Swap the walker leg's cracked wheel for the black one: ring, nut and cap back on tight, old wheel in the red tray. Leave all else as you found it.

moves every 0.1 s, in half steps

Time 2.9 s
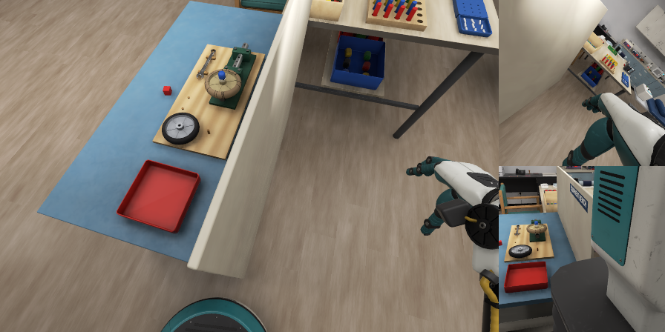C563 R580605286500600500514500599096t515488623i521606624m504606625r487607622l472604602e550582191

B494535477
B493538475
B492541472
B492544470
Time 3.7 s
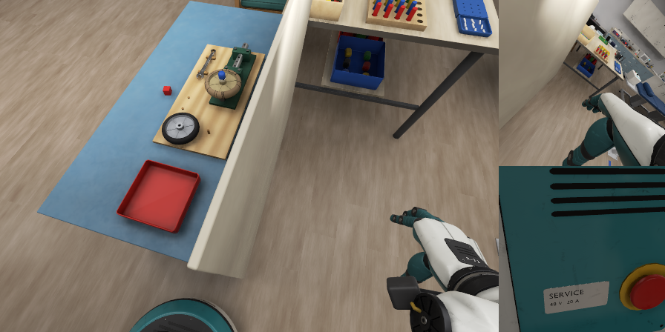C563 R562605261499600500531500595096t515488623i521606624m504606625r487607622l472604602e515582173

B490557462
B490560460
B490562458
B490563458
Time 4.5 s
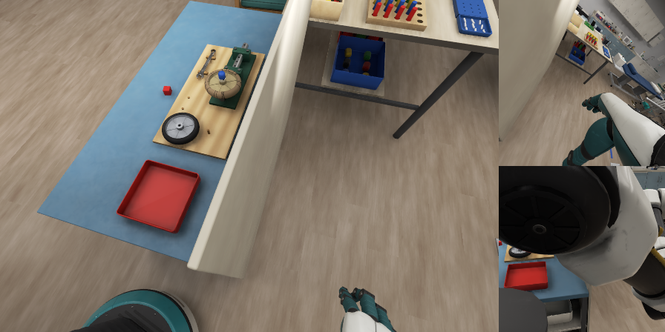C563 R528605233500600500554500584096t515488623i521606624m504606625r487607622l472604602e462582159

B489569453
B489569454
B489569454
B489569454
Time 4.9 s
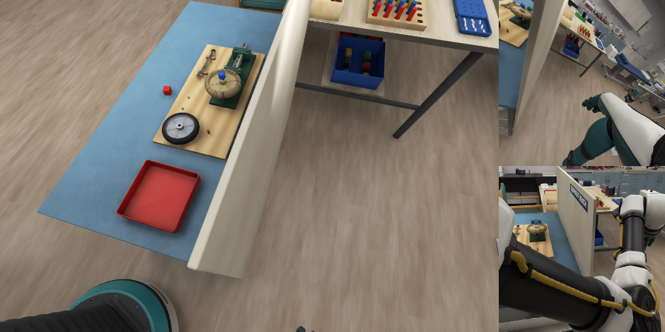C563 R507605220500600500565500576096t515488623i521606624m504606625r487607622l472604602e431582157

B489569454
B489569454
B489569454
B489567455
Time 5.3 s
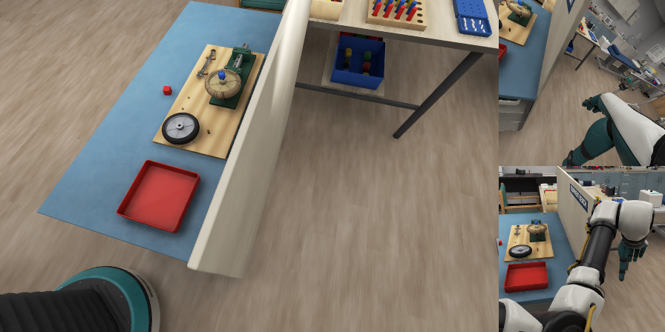C563 R485605212500600500575500566096t515488623i521606624m504606625r487607622l472604602e401582159

B489566456
B489565456
B489563457
B490562458
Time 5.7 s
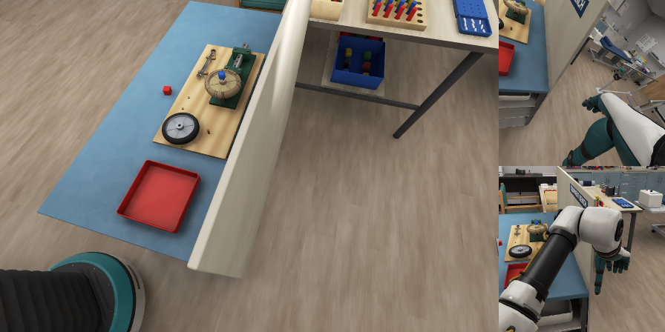C563 R462605206500600500583500556096t515488623i521606624m504606625r487607622l472604602e372581165

B490560460
B490557462
B490556463
B491554464
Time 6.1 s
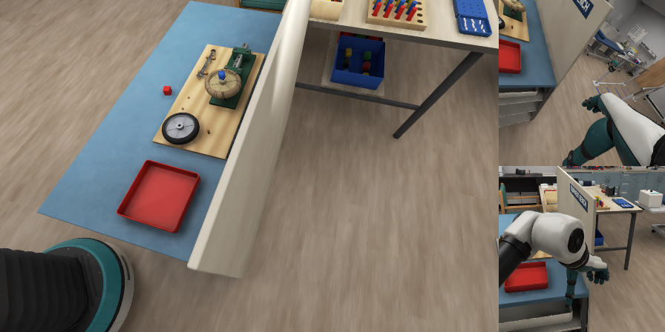C563 R442605204500600500589500546096t515488623i521606624m504606625r487607622l472604602e348581173

B491551465
B492548467
B492545470
B493542472
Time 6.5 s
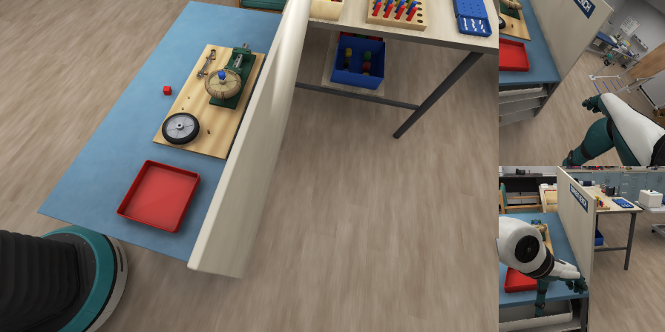C563 R425605203500600500593500537096t515488623i521606624m504606625r487607622l472604602e328581182

B493540474
B493536476
B494532478
B495528480
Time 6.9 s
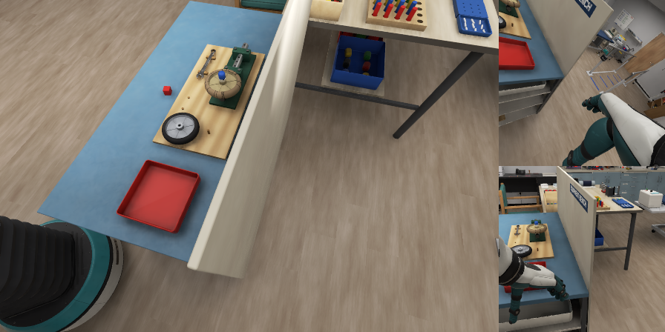C563 R412605204500600500595500530096t515488623i521606624m504606625r487607622l472604602e314581190

B495525483
B496522486
B497518488
B497514491
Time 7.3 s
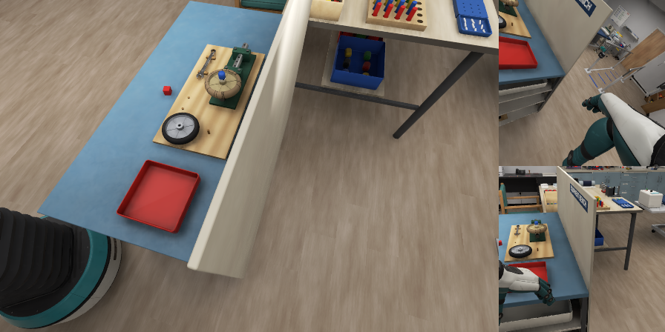C563 R404605205500600500597500526096t515488623i521606624m504606625r487607622l472604602e306581195

B498510493
B499506496
hold
B501503500
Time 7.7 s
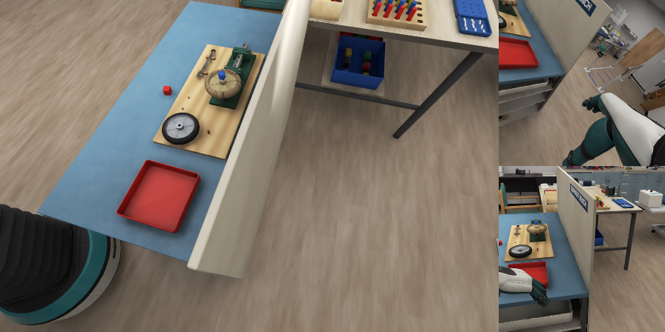C563 R402605206500600500597500525096t515488623i521606624m504606625r487607622l472604602e303581197

B505506500
B509511500
B512516500
B515521500
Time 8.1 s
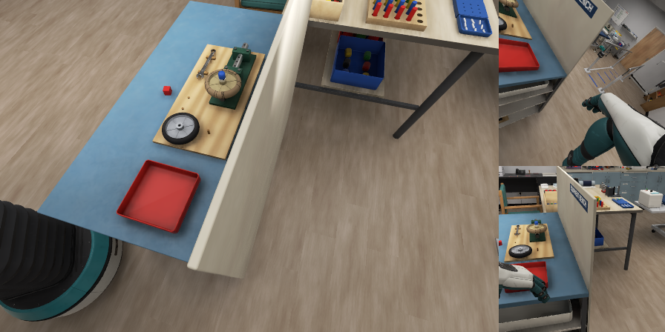C563 R404605210500600501597500525096t515488623i521606624m504606625r487607622l472604602e305582203

B519525500
B523528500
B526532501
B528536501
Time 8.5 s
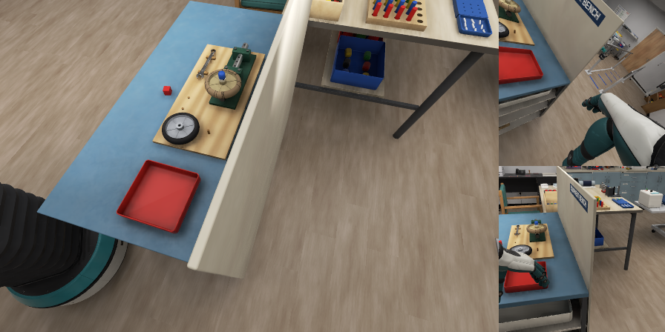C563 R409605225500600500597500525096t515488623i521606624m504606625r487607622l472604602e311582217

B531541500
B534544500
B536547501
B538550501
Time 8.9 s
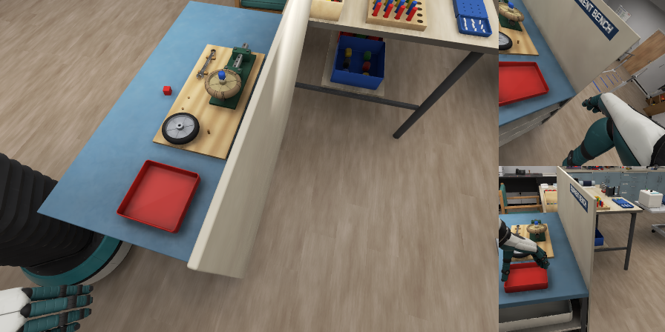C563 R418605247500600500597500525096t515488623i521606624m504606625r487607622l472604602e319582238

B540552501
B542554501
B544556500
B544557500
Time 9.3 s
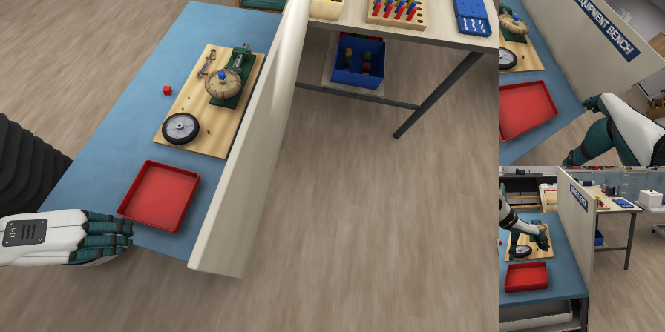C563 R429605274500600500597500525096t515488623i521606624m504606625r487607622l472604602e330582265

B546559501
B546560501
B546560501
B545559501
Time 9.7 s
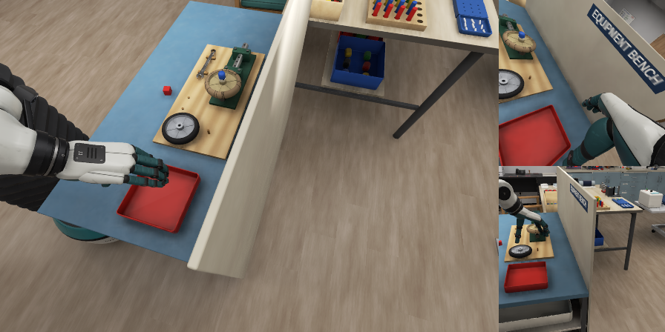C563 R441605305500600500597500525096t515488623i521606624m504606625r487607622l472604602e342582296

B546559501
B546559500
B545558500
B543555501
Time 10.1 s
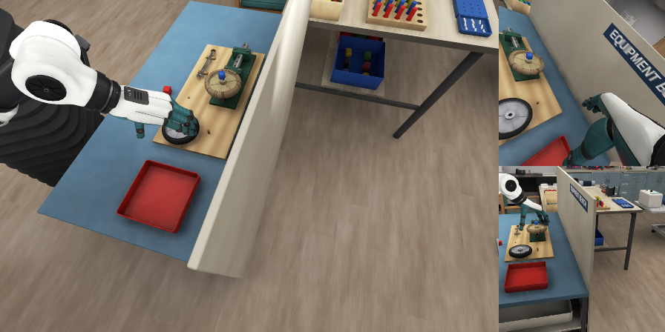C563 R452605334500600500597500525096t515488623i521606624m504606625r487607622l472604602e353582325

B542554501
B540552500
B538549500
B536547501
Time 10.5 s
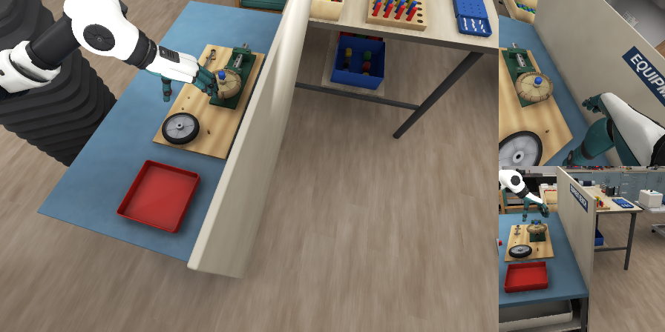C563 R463605361500600500597500526096t515488623i521606624m504606625r487607622l472604602e363581351

B534544501
B531540501
B529537500
B526533500
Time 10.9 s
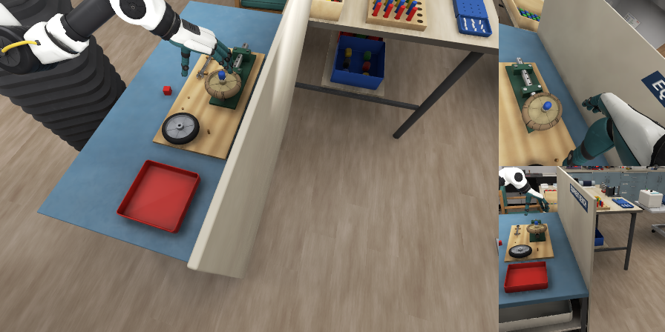C563 R471605382500600500597500526096t515488623i521606624m504606625r487607622l472604602e372581372

B522528500
B518524500
B515520500
B512516500
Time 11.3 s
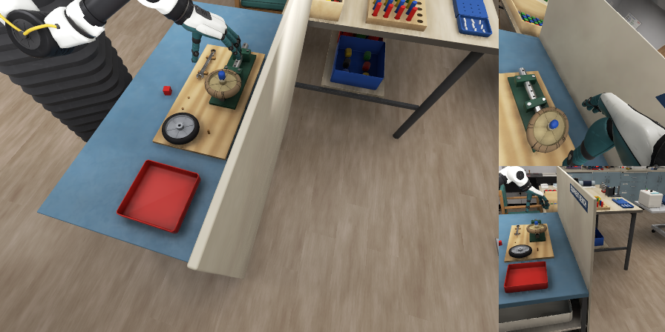C563 R476605395500600500597500526096t515488623i521606624m504606625r487607622l472604602e376581385

B509511500
B505506500
hold
R496496499
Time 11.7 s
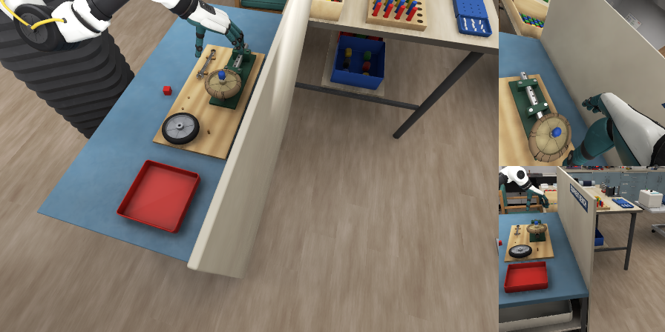C563 R477605399500600500597500526096t515488623i521606624m504606625r487607622l472604602e378581389

hold
hold
hold
hold
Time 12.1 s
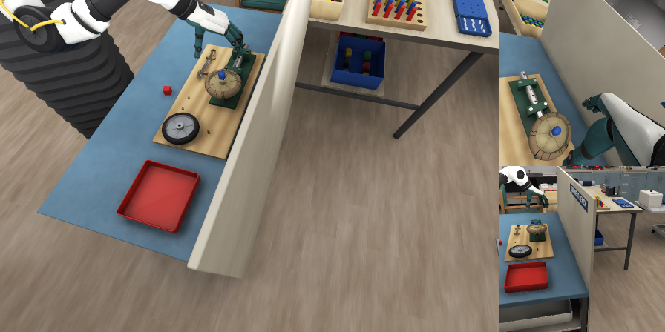C563 R477605398500600500597500526096t515488623i521606624m504606625r487607622l472604602e378582389

hold
hold
hold
hold
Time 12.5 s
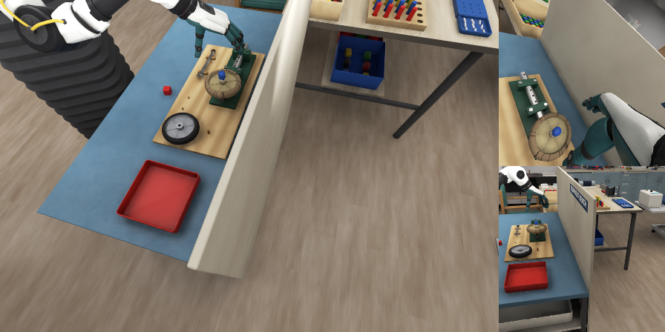C563 R477605398500600500597500526096t515488623i521606624m504606625r487607622l472604602e378582389

Ri501500500r500495501
Rm501500500r500472499l501485506
Ri502500500m502500500r501440477l505454502
Rr502443452l507438477
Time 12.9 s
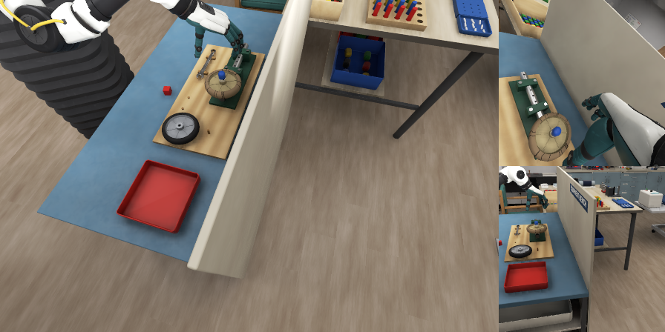C563 R477605398500600500597500526096t515488623i522605624m505606625r485571618l473583609e378582389

Rr505469449l506455454
Rr502493473l504484459
Rr500500492
Rr500501496l501500495
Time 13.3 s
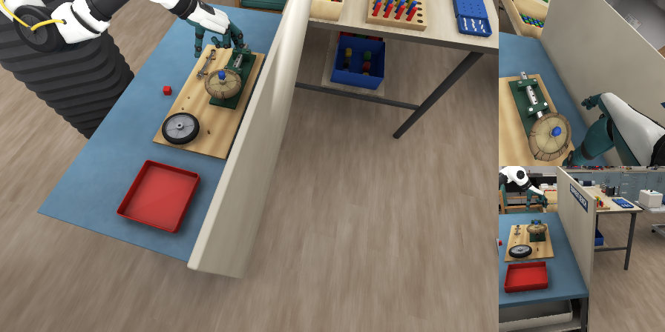C563 R477605398500600500597500526096t515488623i523606624m506606625r490539570l478539562e378582389

R498500502l501500498
R498512502r500500498e500514498
R498528502r500500499e501532496
R496544501e501546496
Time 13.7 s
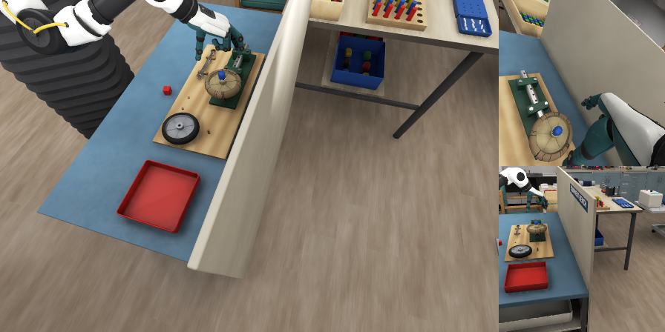C563 R477609398500600500597500526096t515488623i523606624m506606625r490540566l479539560e378585389

R498544502e501546494
R498536502e501542494
R498522502e503532492
hold
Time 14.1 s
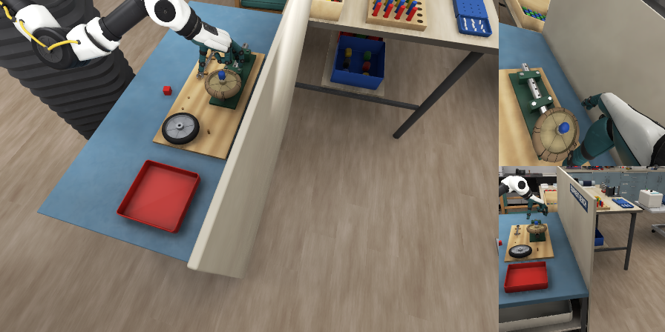C563 R477618398499600500597500526096t515488623i523606624m506606625r490540566l479539560e378594388

hold
hold
hold
hold
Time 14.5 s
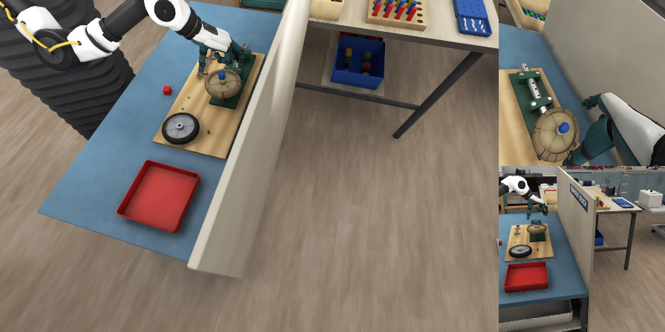C563 R477617398500600500597500526096t515488623i523606624m506606625r490540566l479539560e378594388

R497500506500486500500t500506501i500491501m500493500
R496504510500470500500t500512501i500485501m500488500
R496506513500452500500t500513501i501487500m500488500
R493510517500440498500t500513500i501489500m500488500
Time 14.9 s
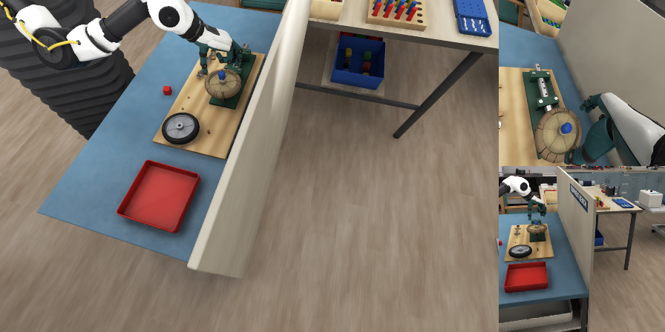C563 R477619400499600500589501545079t515499624i523591625m506595625r490540566l479539560e379592387

R493508515500448498500t500513500i500488500m500488500
R494504511500462500500t500513500i500488500m500488500
R497500508500480500500t500505500i500495500m500490500
Rt500503500i500497500m500495500
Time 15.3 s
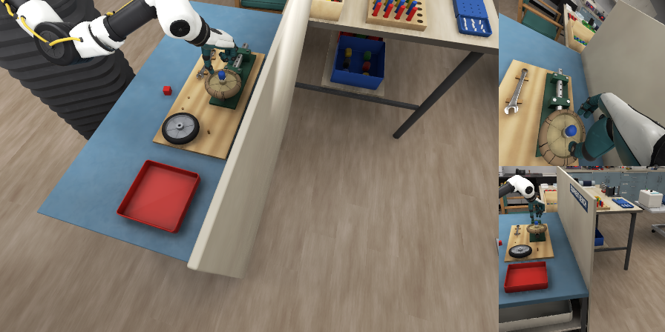C563 R476621402500600500573500569051t515513624i524578625m506580625r490540566l479539560e383590388

Rt500503500m500497500
Rt500499500i500499500m501500500
Rt500504500i500497500m500496500r500500499l500500499
Rt500501500i500499500m500499500r500499500
R496504501t500506500i500498500m500497500r500500499
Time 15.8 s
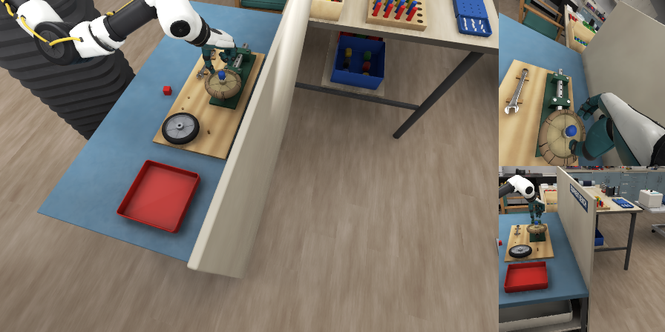C563 R476621402500600500573500569045t515516624i524576625m506576625r490540566l479539559e383590388

R496518499t500501500i500501500m500501500r500500501
R496526499
R496526499
R498522502t500499500
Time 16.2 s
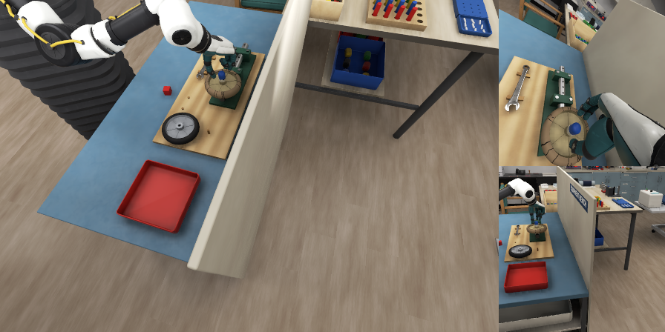C563 R476626402500600500573500569045t515517624i524577625m506577625r490540566l479539559e382591388

R498520502
R498512502
hold
hold
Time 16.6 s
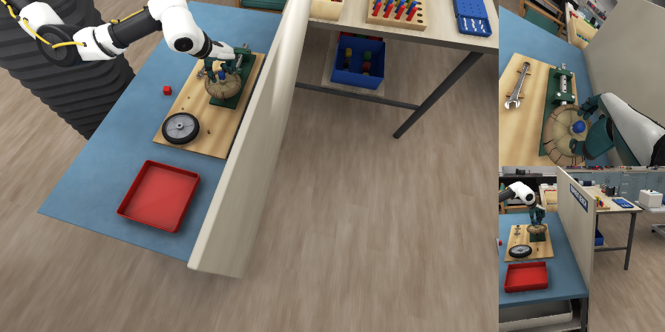C563 R476629402500600500573500569045t515517624i524577625m506577625r490540566l479539559e381592389

hold
Rt500505500i500495500m500495500
hold
Rt500505500i500495500m500495500
Rt500504500i500495500m500495500
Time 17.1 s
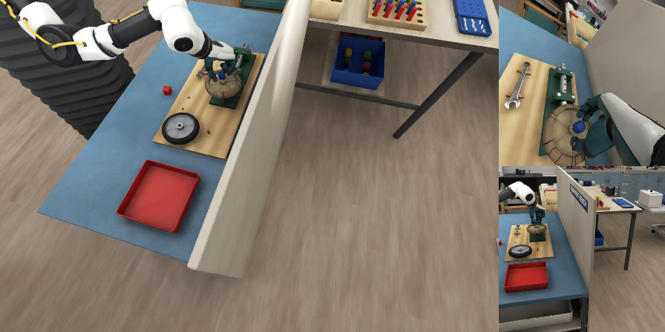C563 R476629402500600500573500569035t515522625i524571625m506571625r490540566l479539559e381592389

Rt500504500i500495500m500495500
Rt500504500i500495500m500495500
Rt500505500i500495500m500495500
Rt500505500i500495500m500495500
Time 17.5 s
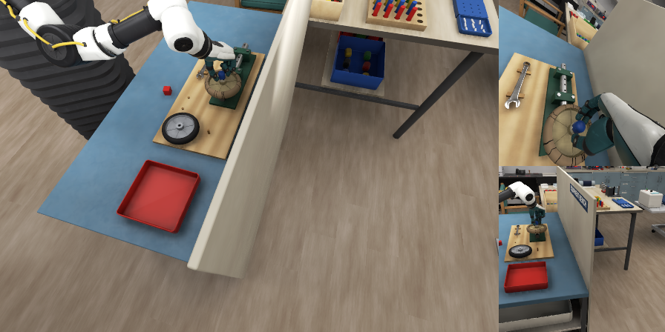C563 R476629402500600500573500569023t515527625i524565626m506565625r490540566l479539559e381592389

Rt500505500i500495500m500495500
Rt500505500i500494500m500495500
Rt500502500i500499500m500499500
R496498501t500509497i499495498m500495497r500500499
Rt501519493i498491496m500491495r500500497l500501498
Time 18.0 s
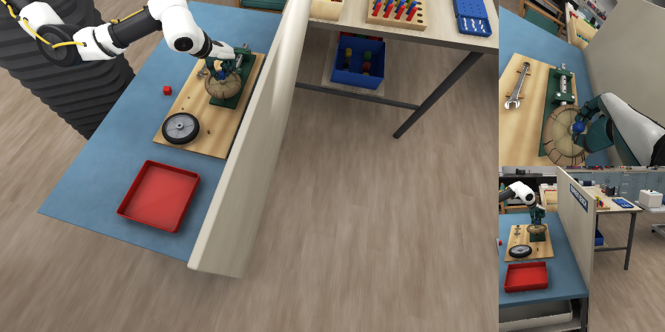C563 R476629402500600500573500569017t515530625i524562626m506562626r490540566l479539559e381592389

Rt502525490i498487495m500488494l501500497
R498494502r500500497l501501497
R498490502m499488495r500500497l501501498
R498488502i497488496r500500497l500500498
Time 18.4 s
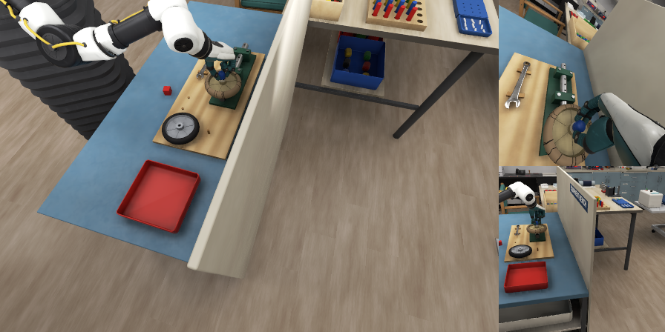C563 R476629402500600500573500569014t515532624i525561625m506562625r490540562l479540556e381592389

R498484502r500500497l500500498
R498480502
R498482502t502522492r500501497l500501498
R498480502
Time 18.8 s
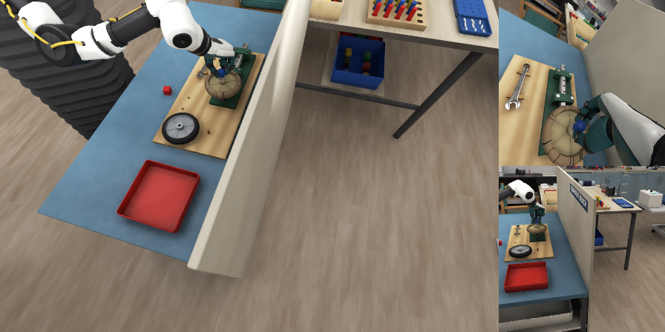C563 R476627402500600500573500569014t516533624i524561625m505562625r490540559l479540553e381592389

R498476502
R498474502r499501498l500501498
R498472502t502519493i498489496m500489495
R498476502t501515495i498491497m500491496
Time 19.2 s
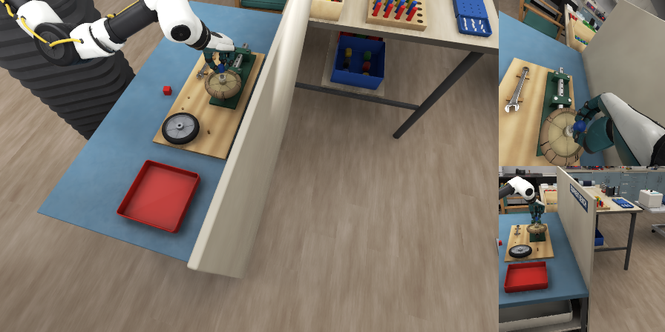C563 R476622402500600500573500569014t516532624i524561625m505561625r490541557l478541551e382590388

Rr500502499
hold
hold
R496498489500502500500
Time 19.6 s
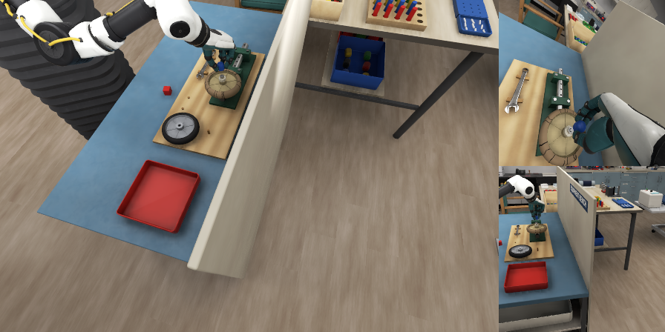C563 R476621402500600500573500569014t515532624i524561625m505561625r490543556l478542551e382590388

R494502475500508500500
R490516450500516500500
R488528427500522500500
R487538407500528500500
